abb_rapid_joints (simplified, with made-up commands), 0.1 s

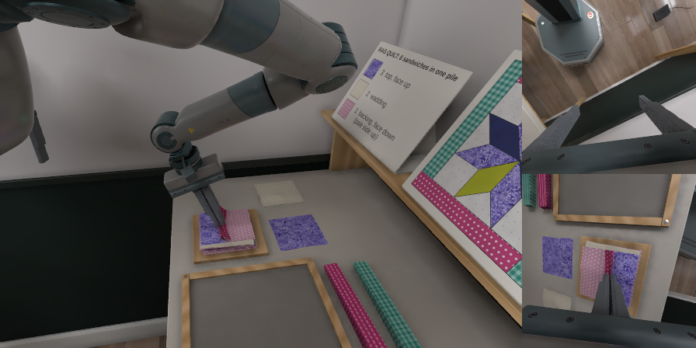R joints 68 33 -118 116 -132 84 -101, 438 -234 59, 11 -32 -94, -30 89 -34, 2. L joints 25 43 -34 128 55 -114 54, 443 277 193, 0 0 -100, 0 100 0, 128. Torso joints 862. Base. Camera -222 -438 598, 85 13 -51, 15 -99 1
T_ROB_R: MoveAbsJ [68.1,33.3,-118.2,116.2,-132.1,84.4,-100.9], v10, fine, tool0;
T_ROB_R: g_MoveTo 2.1;
T_ROB_L: MoveAbsJ [25.2,42.7,-34.1,127.5,54.9,-114.2,54.3], v10, fine, tool0;
T_ROB_L: g_MoveTo 128.0;
Set_torso [861.5];
Set_base [0.0,0.0,0.0];

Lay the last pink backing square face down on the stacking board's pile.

T_ROB_R: MoveAbsJ [68.2,33.2,-118.4,116.2,-132.0,84.9,-100.9], v10, fine, tool0;
T_ROB_R: g_MoveTo 16.1;
